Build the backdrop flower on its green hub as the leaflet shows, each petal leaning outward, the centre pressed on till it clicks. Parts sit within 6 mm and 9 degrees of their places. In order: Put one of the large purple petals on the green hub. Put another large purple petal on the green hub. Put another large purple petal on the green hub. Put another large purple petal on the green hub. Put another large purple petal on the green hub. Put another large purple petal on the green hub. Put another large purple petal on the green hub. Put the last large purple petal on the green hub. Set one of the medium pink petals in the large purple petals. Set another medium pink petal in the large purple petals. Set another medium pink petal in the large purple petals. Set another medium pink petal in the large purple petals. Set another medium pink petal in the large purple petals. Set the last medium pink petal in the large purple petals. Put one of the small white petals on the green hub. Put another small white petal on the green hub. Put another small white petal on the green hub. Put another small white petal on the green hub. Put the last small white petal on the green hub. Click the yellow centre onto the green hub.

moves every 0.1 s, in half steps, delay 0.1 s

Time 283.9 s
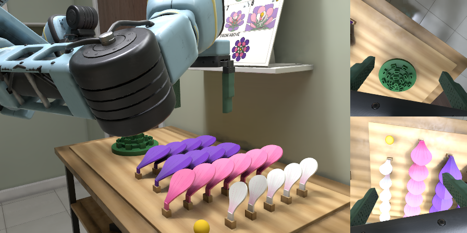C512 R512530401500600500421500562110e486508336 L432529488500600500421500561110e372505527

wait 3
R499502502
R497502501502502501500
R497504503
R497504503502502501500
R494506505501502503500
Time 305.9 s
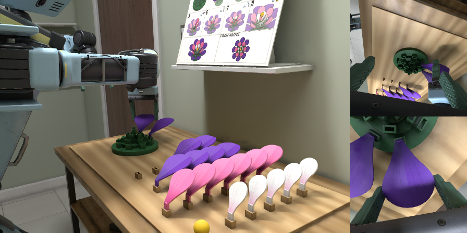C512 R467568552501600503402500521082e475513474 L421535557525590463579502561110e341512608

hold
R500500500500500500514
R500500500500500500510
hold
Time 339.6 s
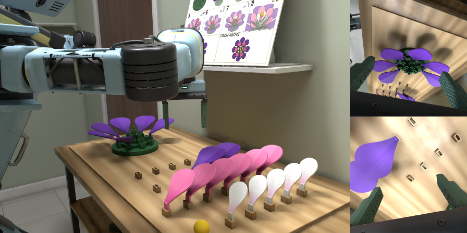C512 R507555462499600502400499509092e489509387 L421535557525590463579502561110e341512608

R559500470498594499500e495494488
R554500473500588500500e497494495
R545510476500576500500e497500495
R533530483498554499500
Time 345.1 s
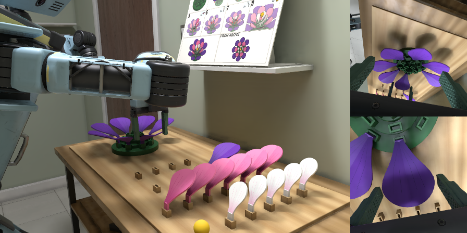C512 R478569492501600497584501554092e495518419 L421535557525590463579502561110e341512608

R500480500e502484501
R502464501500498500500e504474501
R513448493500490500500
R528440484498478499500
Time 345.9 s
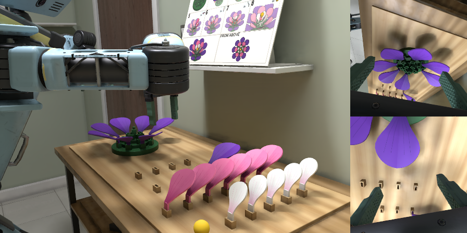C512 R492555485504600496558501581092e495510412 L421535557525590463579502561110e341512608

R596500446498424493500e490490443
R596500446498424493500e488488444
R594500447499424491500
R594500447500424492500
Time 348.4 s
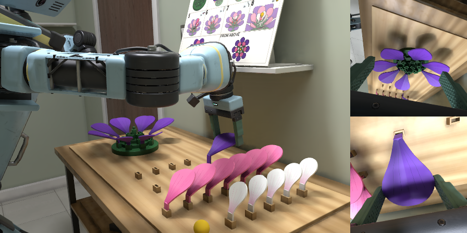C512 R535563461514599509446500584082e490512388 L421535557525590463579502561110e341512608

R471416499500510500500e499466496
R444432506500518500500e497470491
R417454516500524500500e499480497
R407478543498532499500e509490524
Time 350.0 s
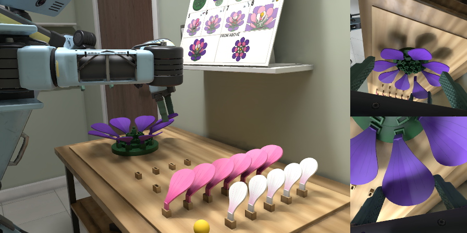C512 R492560513520598494521502598082e493509440 L421535557525590463579502561110e341512608

R501510498
hold
hold
R500504500
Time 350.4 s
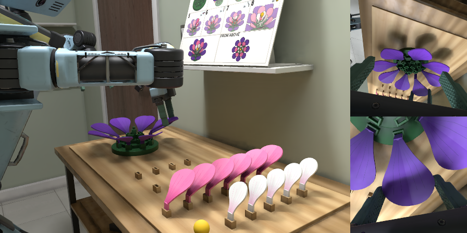C512 R492562513520598494522501598082e493510440 L421535557525590463579502561110e341512608

R500508500
R500514500
R500518500
R500522500501500503500
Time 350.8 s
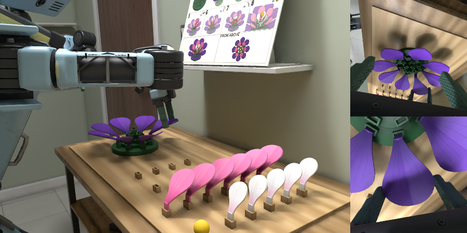C512 R492564513520598494521501598082e493511440 L421535557525590463579502561110e341512608

R500524500
R500516500
hold
hold
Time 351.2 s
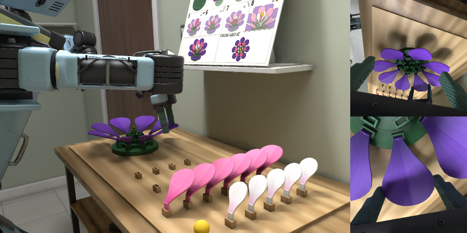C512 R492568513518598495521501598082e493514439 L421535557525590463579502561110e341512608

R500500500500500500514
R500500500500500500510
hold
hold
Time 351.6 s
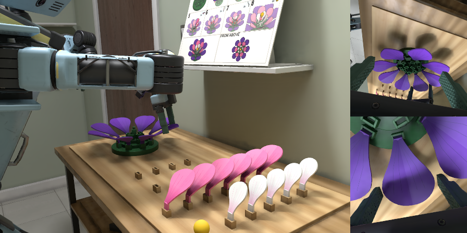C512 R492568513519598495521501598092e493514439 L421535557525590463579502561110e341512608

R500496500
R500478500
R501456498
R500438485499498502500
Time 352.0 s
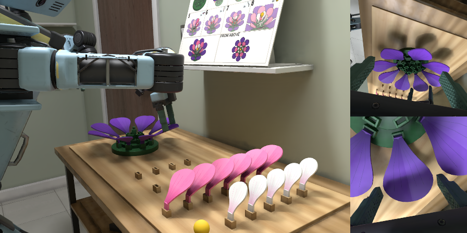C512 R492565513519598495521501598092e493513439 L421535557525590463579502561110e341512608

R503430470499494502500
R506450441501488503500e512472441
R508472413501482504500e513484404
R510490388500476506500e507498381
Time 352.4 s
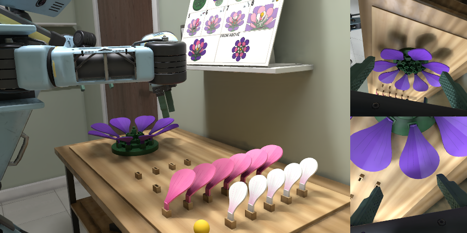C512 R493553503517598497515501599092e495507432 L421535557525590463579502561110e341512608

R511498376500474506500e497504367
R510502371500474506500e484502361 L500500500
R511502369500472508500
R511502369498472508500
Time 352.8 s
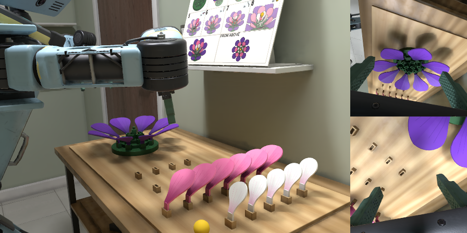C512 R496552476513599501495500600092e494507403 L421535557525590463579502561110e341512608

R511502369498472506500
R510500371498474506500
R510500371496474507500
R511500369496472507500
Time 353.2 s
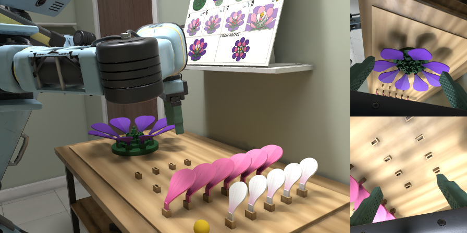C512 R498552447508600502474500597092e483507374 L421535557525590463579502561110e341512608

R511500369498472508500
R510500373498474506500
R509504383496476505500
R509522404497480503500
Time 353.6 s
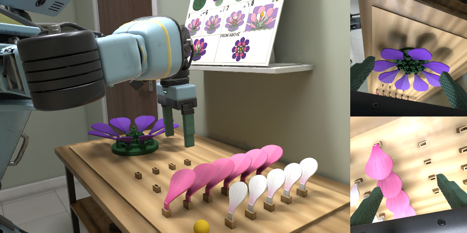C512 R501552419503600502455500589092e464505353 L421535557525590463579502561110e341512608

R506542433497486503500
R504560461497492501500e478504485
R503570484498496499500
R501560496
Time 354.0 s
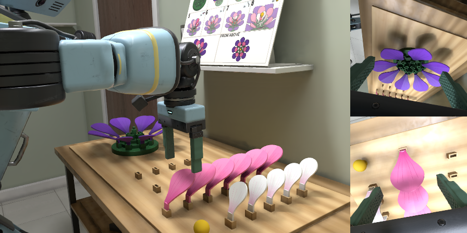C512 R502563406501600501447500584092e453504346 L421535557525590463579502561110e341512608

R498544499
R500524500
hold
hold
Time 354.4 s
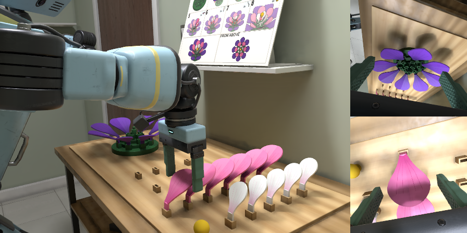C512 R502571406501600500446500584092e454505346 L421535557525590463579502561110e341512608

hold
R500500500500500500460
R500500500500500500460
R500500500500500500460
R500500500500500500460
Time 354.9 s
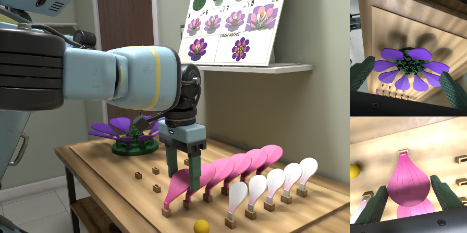C512 R502571406501600500446500584068e454505346 L421535557525590463579502561110e341512608

R500500500500500500490
R500500500500500500490
R500490500500500500490
R500472500
R499450502
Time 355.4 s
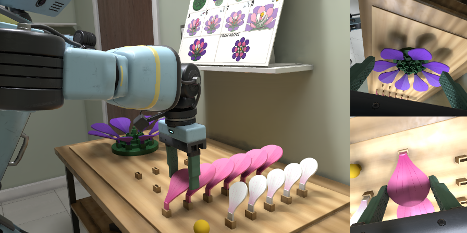C512 R502570406501600500446500584068e453505346 L421535557525590463579502561110e341512608

R498428506
R494418521500498500500
R490418545500494500500
R484436572499492502500
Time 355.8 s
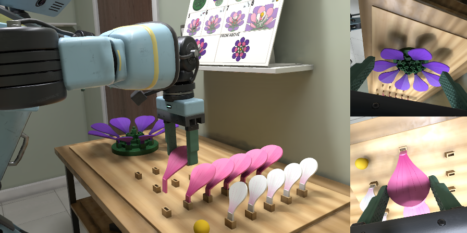C512 R501555408501600501446500584068e454504346 L421535557525590463579502561110e341512608

R478460600499490502500
R474482618500486500500
R472494625501484498500e587502579
R469500628502486501500e583498591
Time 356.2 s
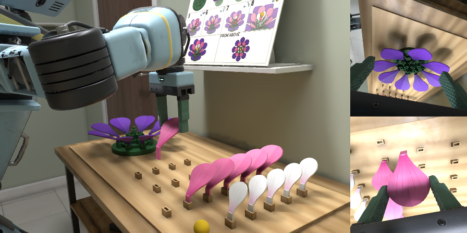C512 R497545428501600500439501579068e469505358 L421535557525590463579502561110e341512608

R471500629502486501500e579496604
R471502627502486501500e571498616
R471500627503486499500
R471500629503486499500
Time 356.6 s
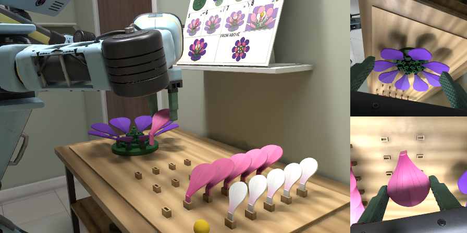C512 R490545457501600500431500572068e486505381 L421535557525590463579502561110e341512608

R469500628503484499500
R469502627502484501500
R471500627502486501500e514494632
R472500625501486498500e502490628
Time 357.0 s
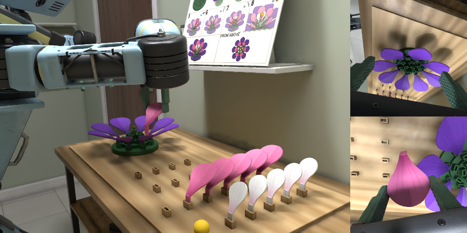C512 R483545485501600501423500564068e495505410 L421535557525590463579502561110e341512608

R471500627503486499500e491488623
R471500627503486499500
R471500627503486499500
R474502620503486499500
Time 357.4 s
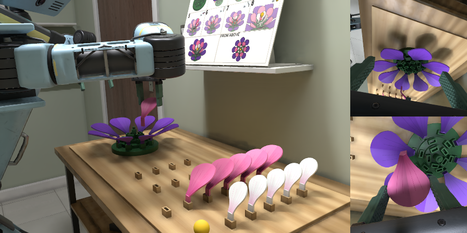C512 R476545513502600502417501555068e493503438 L421535557525590463579502561110e341512608

R478500606503488499500
R484506579503490499500
R491518550503494499500
R499532525
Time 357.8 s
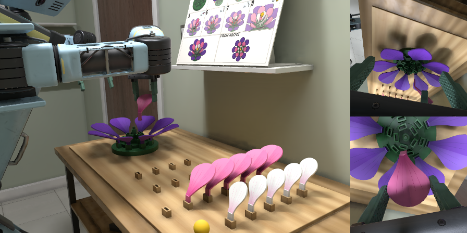C512 R470546536502600502412501547068e485503460 L421535557525590463579502561110e341512608

R501544509502498501500
R502546501e503518497
R501538498500500500500
R501524498
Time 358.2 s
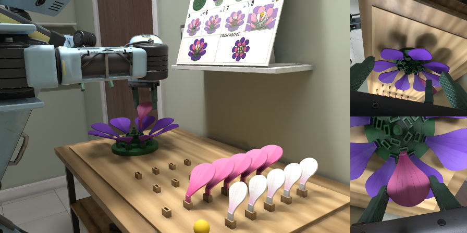C512 R470555539502600503411500546068e483507462 L421535557525590463579502561110e341512608

hold
hold
hold
R500504500
R502508501
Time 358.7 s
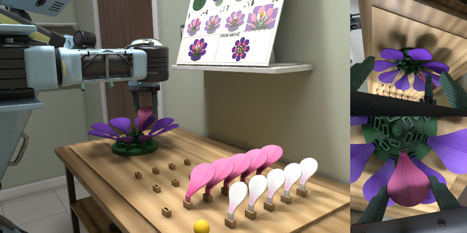C512 R470558539502600503411501546068e484508462 L421535557525590463579502561110e341512608

R502514501
R500518500
R500522500498500499500
R499522502
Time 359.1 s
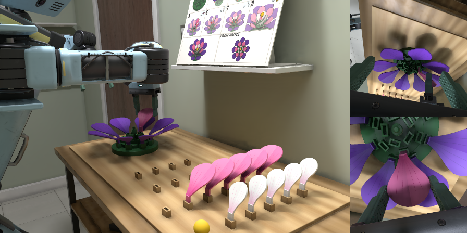C512 R470561539502600503411501546068e484510462 L421535557525590463579502561110e341512608

R499516502
hold
hold
R502500501500500500514
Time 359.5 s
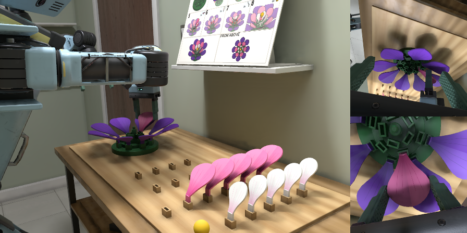C512 R470564539502600502411501546068e483511462 L421535557525590463579502561110e341512608

R502500501500500500512
R500500500
hold
R500496500
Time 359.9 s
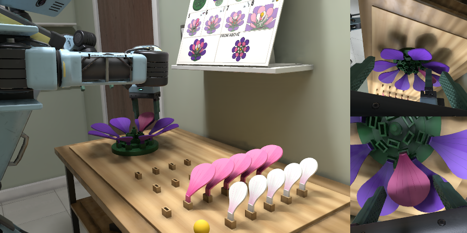C512 R470564539502600502411501546080e483511462 L421535557525590463579502561110e341512608

R500478500
R501456498
R502436486500502500500
R509430469500504500500
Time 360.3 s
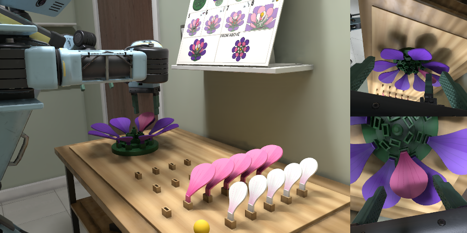C512 R470557539502600502411501546080e483509462 L421535557525590463579502561110e341512608

R520448443500506500500e527470448
R528476417497510501500e536486425
R537492394497514501500e539500399
R541498381499514502500e537506382
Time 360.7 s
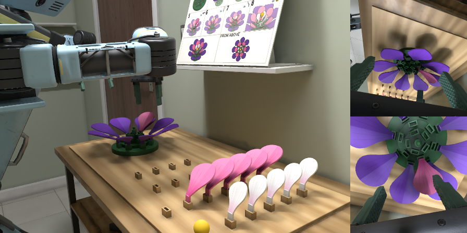C512 R475548524502600502414501552080e489503451 L421535557525590463579503561110e341512608

R543498375499514502500e529504373
R540502376497514501500
R540502376497516501500
R543500375499516502500
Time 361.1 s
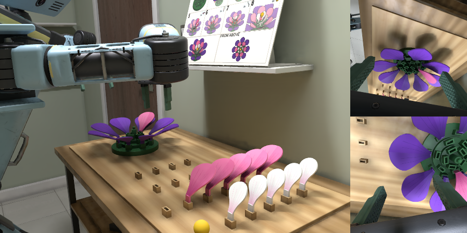C512 R485547497502600502421501561080e495505425 L421535557525590463579502561110e341512608

R543502373499514502500
R543500375498514499500e475498377
R540500376498516499500e464494378
R540500376497516501500e456498386
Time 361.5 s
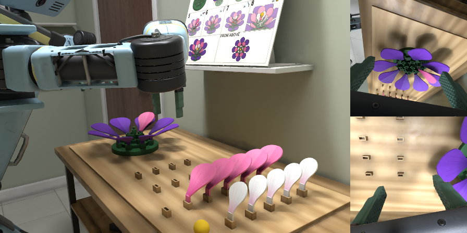C512 R494547470502600501428501570080e493506396 L421535557525590463579502561110e341512608

R543500375497514501500e448498392
R542502377499514502500
R542500377499514502500
R542502379498514499500
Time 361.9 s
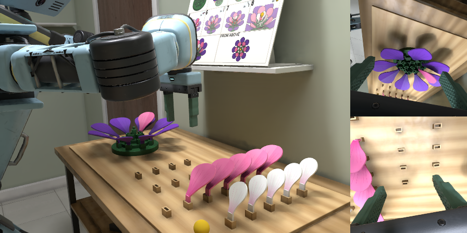C512 R504547442501600501437500577080e481505372 L421535557525590463579502561110e341512608

R539512387498514499500
R534526397498514499500
R526546422500510500500
R518566449500506500500
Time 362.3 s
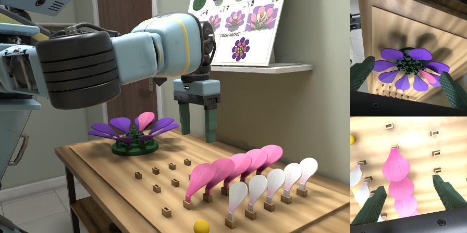C512 R512551418501600501445500583080e468505357 L421535557525590463579502561110e341512608

R510574474
R502570492
R500556500
R499540502
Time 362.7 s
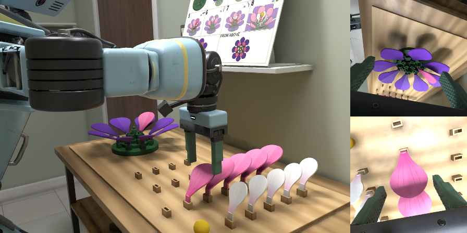C512 R513567413500600500446500584080e464507353 L421535557525590463579502561110e341512608

R500520500
hold
R500500500
hold
R500500500500500500460
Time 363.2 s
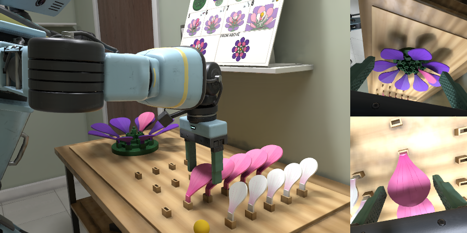C512 R513571413501600500446500584080e464507354 L421535557525590463579502561110e341512608

R500500500500500500460
R500500500500500500460
R500500500500500500490
R500496500500500500490
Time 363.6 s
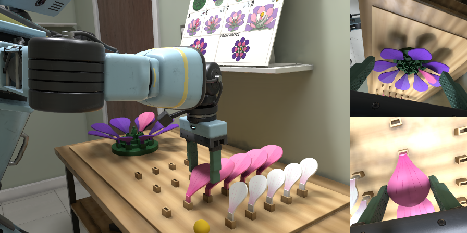C512 R513571413501600500446500584068e464507354 L421535557525590463579502561110e341512608

R500480500500500500490
R500462500
R497438503
R495420509500496500500
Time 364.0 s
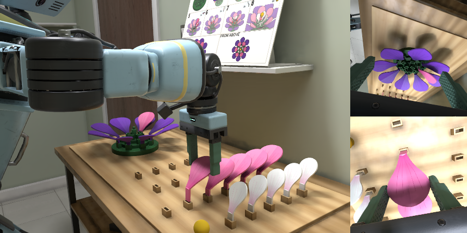C512 R513565413501600500446500584068e464507353 L421535557525590463579502561110e341512608

R485416529500488500500
R473424554499482502500
R461448580499472502500
R450474600500464500500e552496548
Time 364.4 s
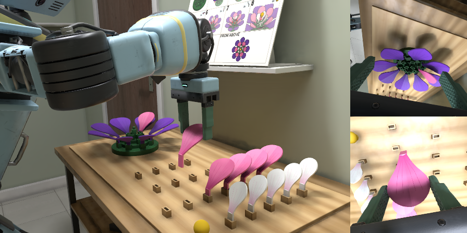C512 R509547422501600501438500578068e467505356 L421535557525590463579502561110e341512608

R442490612500460500500e557492559
R441496616500458500500
R440500620502458501500
R441500616502458501500
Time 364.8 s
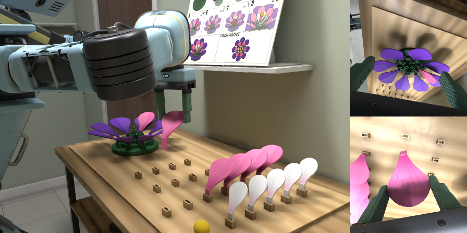C512 R496545447501600501416501555068e480505370 L421535557525590463579502561110e341512608

R441500616502458501500
R441502616502458501500e546494615
R439502617502458501500
R441500616503460499500
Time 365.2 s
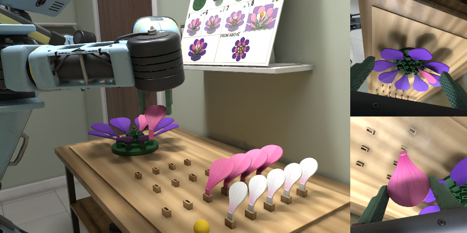C512 R483545473500600501403500525068e492505393 L421535557525590463579502561110e341512608

R441500616503458499500
R439500617502458501500
R441500616502458501500e495494626
R441500616502458501500e482490626
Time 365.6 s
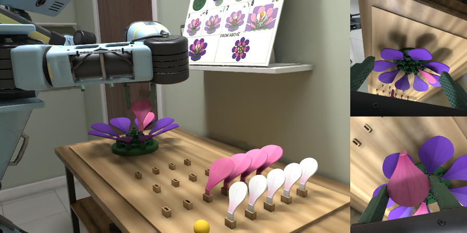C512 R469545499500600502400500493068e496505422 L421535557525590463579502561110e341512608

R441500616502460501500e473494621
R442502614504460501500e464496617
R446500607504460501500
R453498597503466499500
